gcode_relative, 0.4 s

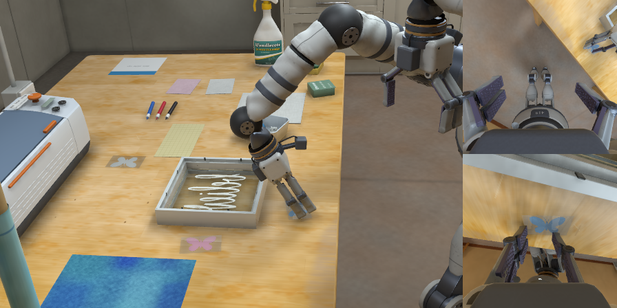R 395 -255 26, -38 31 -87, -55 -83 -6, 46. L 343 -1 308, 0 0 -100, 0 -100 0, 120. Camera 1111 598 773, -47 -74 -48, -82 57 -8

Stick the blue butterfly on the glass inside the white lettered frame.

T1 G91 G1 X8.6 Y5.7 Z0.2 A-3.5 B-3.2 C-1.1 S45.6
